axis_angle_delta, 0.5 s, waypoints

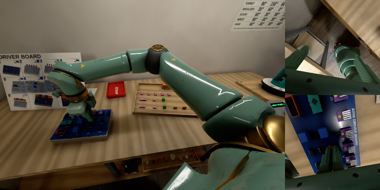R 531 -28 61, 0 0 -100, 85 -53 0, 4. L 450 359 237, 0 0 -100, 0 -100 0, 110. Base. Head -38 40. Camera 180 -52 414, 61 -47 -64, -61 -79 0

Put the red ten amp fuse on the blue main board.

right position: 0.1 0.0 -0.4; rotation: -0.49 0.83 -0.27 0.3; gripper: 0.0
left position: 0.1 0.0 0.0
base: 0.0 0.0 0.0
